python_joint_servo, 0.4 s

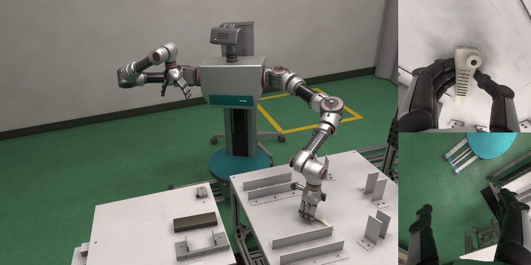R joints 105 55 -64 124 -60 115 168, 321 -255 894, 0 0 -100, 0 100 0, 126, tips 0 -75 145, 23 74 147, 0 74 147, -23 74 147. L joints 78 49 -100 76 86 -70 5, 646 460 487, 0 0 -100, -92 40 0, 31, tips 0 25 144, 23 -26 146, 0 -24 146, -23 -25 146. Torso joints 383. Base. Camera 1679 388 1496, -81 -32 -50, -31 95 -11
right.servo_j([1.827, 0.957, -1.122, 2.163, -1.039, 2.006, 2.932])
right.gripper.move(0.126)
right.move_thumb(0.000, -0.075, 0.145)
right.move_index(0.023, 0.074, 0.147)
right.move_middle(0.000, 0.074, 0.147)
right.move_ring(-0.023, 0.074, 0.147)
left.servo_j([1.354, 0.857, -1.743, 1.332, 1.504, -1.217, 0.092])
left.gripper.move(0.031)
left.move_thumb(0.000, 0.025, 0.144)
left.move_index(0.023, -0.026, 0.146)
left.move_middle(0.000, -0.024, 0.146)
left.move_ring(-0.023, -0.025, 0.146)
torso.move(0.383)
base.move(0.000, 0.000, 0.000)

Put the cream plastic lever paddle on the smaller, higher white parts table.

right.servo_j([1.840, 0.950, -1.119, 2.149, -1.028, 2.017, 2.932])
left.servo_j([1.477, 0.901, -1.765, 1.417, 1.550, -1.303, 0.116])
left.gripper.move(0.016)
left.move_thumb(0.000, 0.014, 0.142)
left.move_index(0.023, -0.017, 0.145)
left.move_middle(0.000, -0.018, 0.145)
left.move_ring(-0.023, -0.018, 0.145)
torso.move(0.376)
